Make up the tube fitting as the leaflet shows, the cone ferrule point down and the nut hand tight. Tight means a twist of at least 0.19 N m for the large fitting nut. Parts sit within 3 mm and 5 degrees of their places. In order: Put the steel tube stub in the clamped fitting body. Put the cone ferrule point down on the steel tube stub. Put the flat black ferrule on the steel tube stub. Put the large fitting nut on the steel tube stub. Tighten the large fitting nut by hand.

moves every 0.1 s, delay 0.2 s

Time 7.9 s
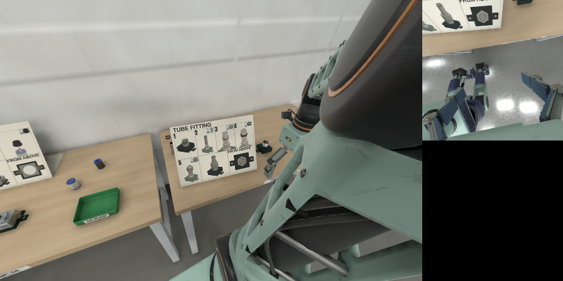C541 R568604336500600500589500545138e531500264

hold
R500498500
R500492500e500492500
R500484500e500483500
R500477500e500479499
R500474500e500479498
R500477500e500480499
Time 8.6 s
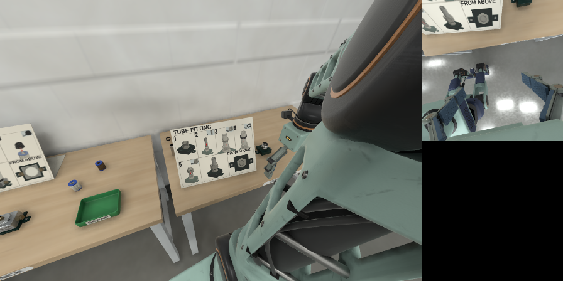C541 R568604336500600500589500545138e531501264

R500480500e500480500
R500481500e500480501
R500480500e500480501
R500480500e500479501
R500483500e500479502
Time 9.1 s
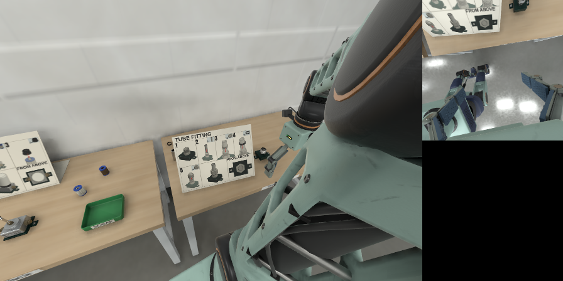C541 R568602336500600500589500545138e531500263

R500489500e499482504
hold
R500500500
hold
hold
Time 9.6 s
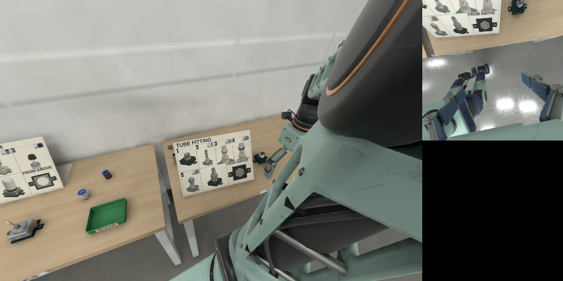C541 R568604336500600500589500545138e531500265

hold
hold
B503496499
B507491497
B512485495
B515480494
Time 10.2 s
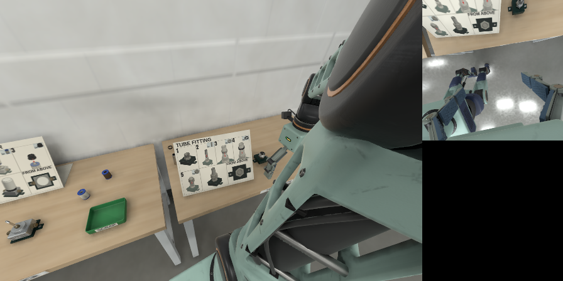C541 R568604336500600500589500545138e531500266

B519476493
B522472492
B524469491
B526467490
B527465490
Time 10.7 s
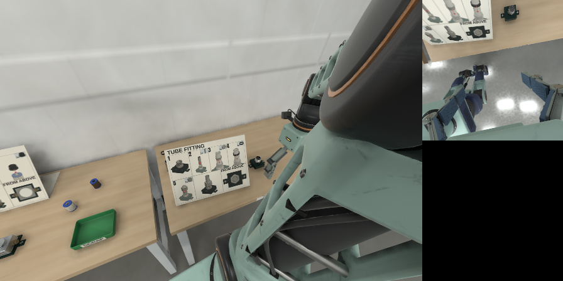C541 R568604336500600500589500545138e532500266

B528464489
B528463489
B527464489
B526466490
B525468491
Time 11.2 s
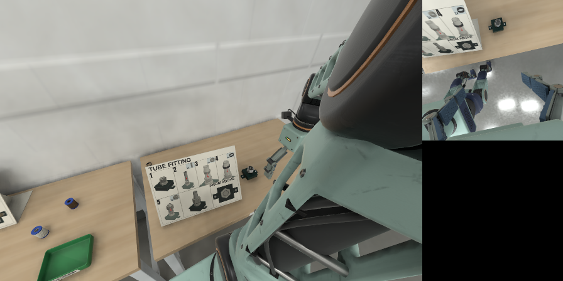C541 R568604336500600500589500545138e532500266

B522471492
B519475492
B517479493
B513484495
B509489497
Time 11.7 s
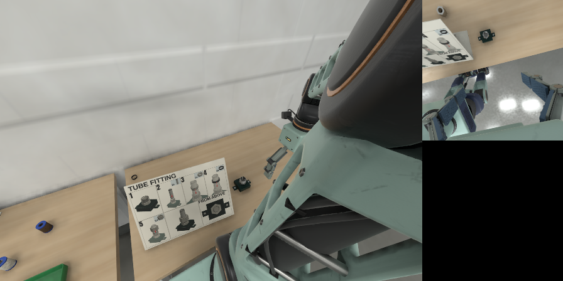C541 R568604336500600500589500545138e531500266

B505494498
hold
hold
hold
hold
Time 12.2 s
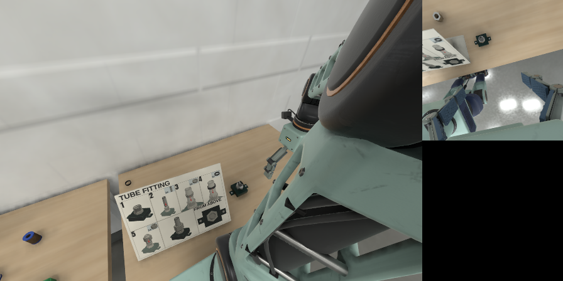C541 R568604336500600500589500545138e531500264

hold
R496500500500499500500
R491500500500498500496
R483501501500496500500
R477501502500495500492
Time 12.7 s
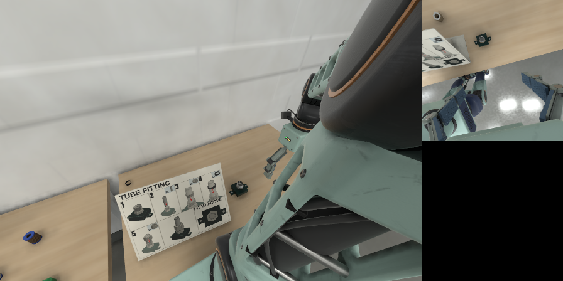C541 R567604336500600500589500546138e531500263

R483500502500496500500
hold
hold
hold
hold
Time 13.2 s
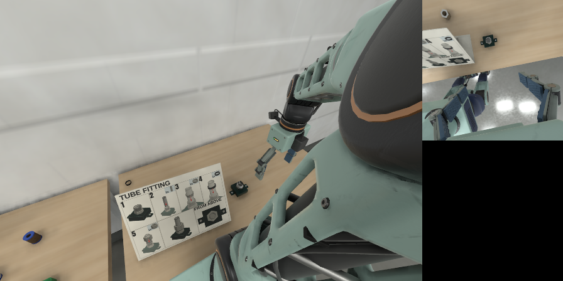C541 R560604336500600500586500551130e532500261

R497500502500499500500
R493500505500498500497
R486500509500496500500
R479500514500494500494
R472500519500492500500
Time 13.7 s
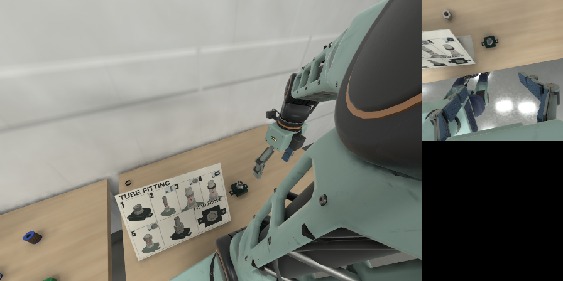C541 R557604338500600500584500554127e531500262

R465501523500491500496
R462501525500490500500
R460500524500490501496
R460499522500490501500
R459499520501489501496
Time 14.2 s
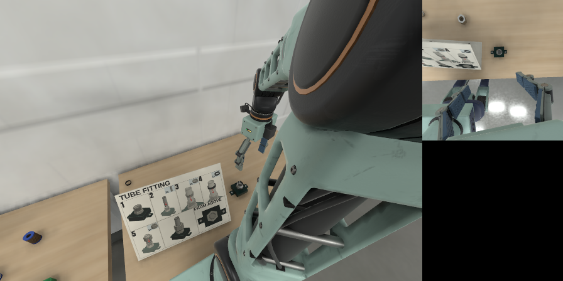C541 R538605351500600499574500568115e527499272

R458499518501489501500
R458499515501490501496
R457500512500490500500
R456501509500490500496
R456500506501490501500
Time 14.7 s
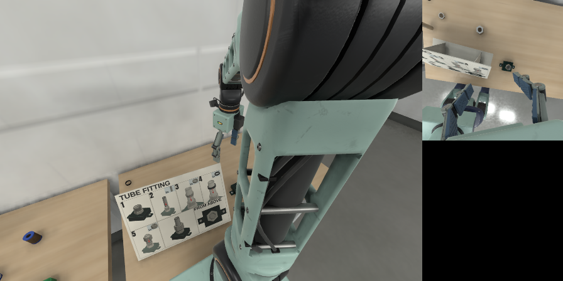C541 R515604360501600499559500581107e520500280

R456498505501489501496
R456499503500489501500
R454501501500490501496
R454501498500490501500
R455500495500490501496
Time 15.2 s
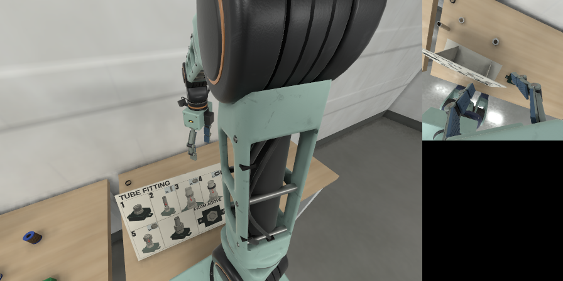C541 R490604362500600500541500591095e514501285

R455499494500490501500
R455499493500489500496
R455499492501489500500
R456500493501490501496
R457500494500490501500
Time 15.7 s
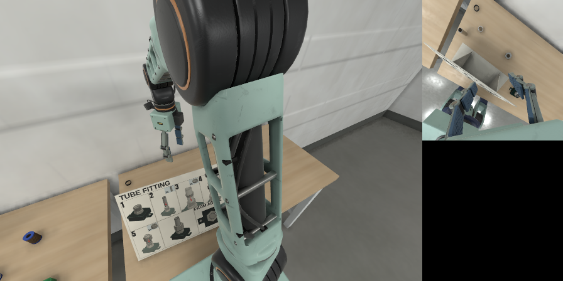C541 R467604359501600500524500597087e507503288

R457501494500490501497
R456500494500490501500
R456499494500490501496
R455499494500489500500e475510507
R455499494500489500496e474512506
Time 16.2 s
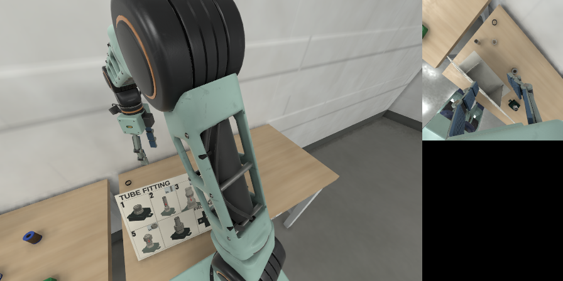C541 R440604356500600500503500600075e495507293

R454499494500490501500
R456501494500490501496
R457507494500490501500
R459516494500490501496
R466526494500490501500
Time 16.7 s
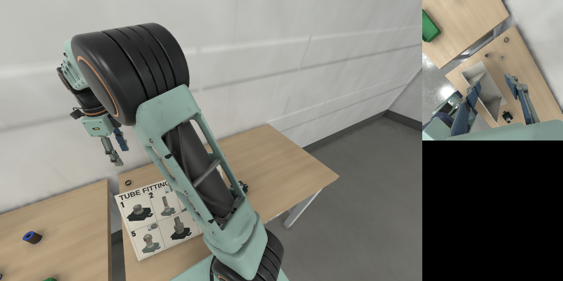C541 R416604352500600500483500599067e481515298

R474532495501490501500
R484532497501491501500
R492527499500493501497
R497519500500496501500
R500512500500498500500
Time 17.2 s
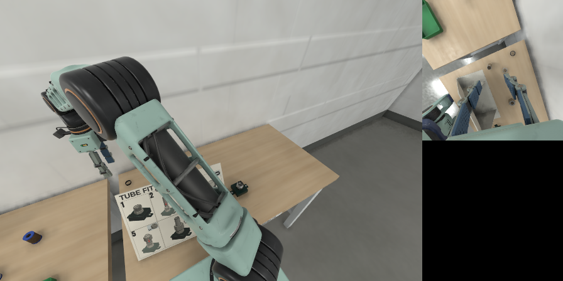C541 R403620350500600500466500594060e471523302

R500505500
hold
R500500500500500501500
hold
hold
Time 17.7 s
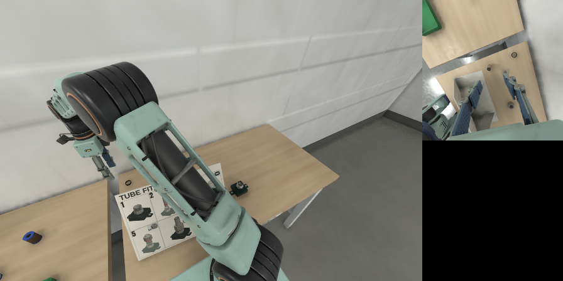C541 R403623350500600500464500593060e471524302

R500504500
R501509500500500500497
R502516498
R503524497500500500496
R502533495
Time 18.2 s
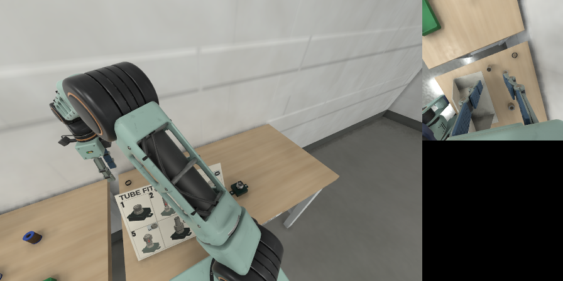C541 R403627350500600500464500593057e470525303

R502540495500500499497
R503542495
R503542496e488512502
R503535496
R502527497
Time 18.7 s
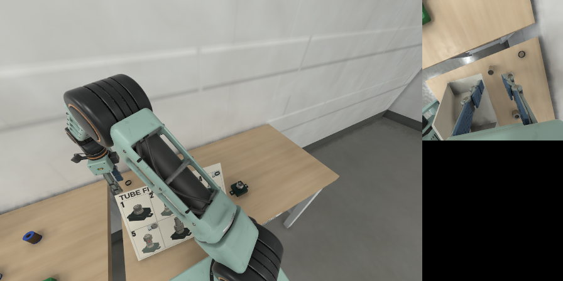C541 R405648347501600499464501593052e464531305

R502518498
R501510499
R500504499
hold
R500500500
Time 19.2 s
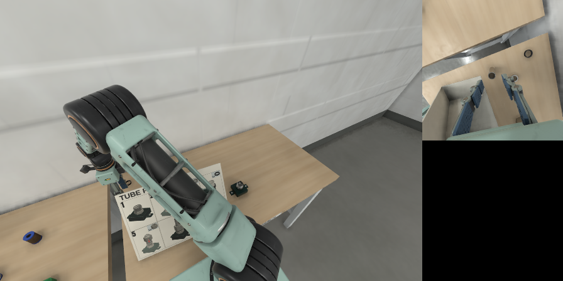C541 R406658346501600500464501593052e462534306

hold
R500500500501500500497
R500502500
R500505500
R500509500
R500512500500500500495
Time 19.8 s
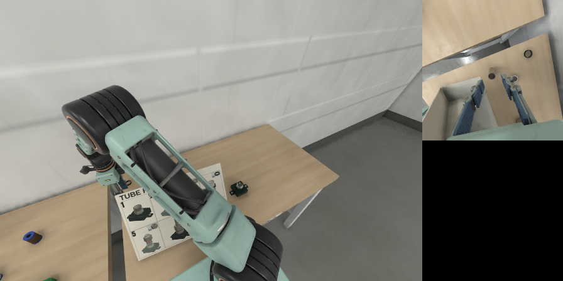C541 R406659346501600500464500593049e461535306

R500516500
R500520500500500501496
R500521499
R500521499
R499518499
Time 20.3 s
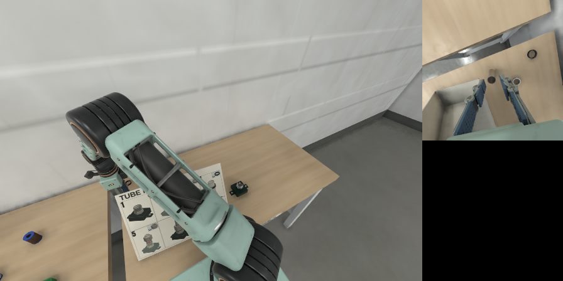C541 R406668346500600500464500593040e459539308

R500515500
R500510500
R500506500500499500497
hold
hold
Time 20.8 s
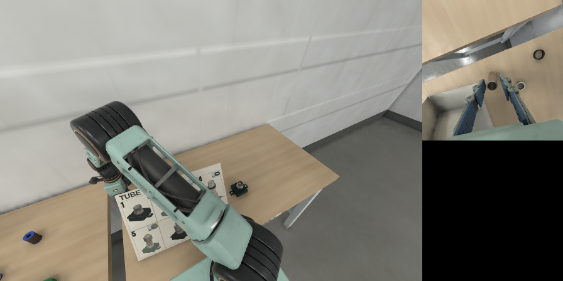C541 R405675346500600500464500593040e457544310

hold
hold
hold
R500500500500500500480
hold
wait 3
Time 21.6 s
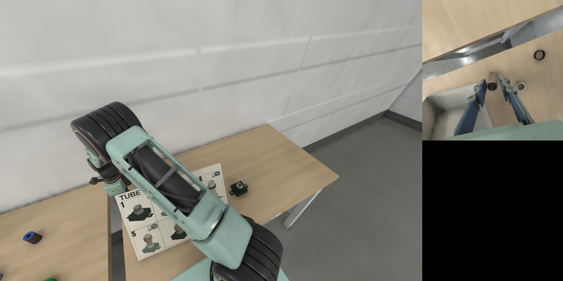C541 R405675346500600500463500593025e457544310

hold
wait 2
R500496501
R500491501500501500500
R501482501
R502474502
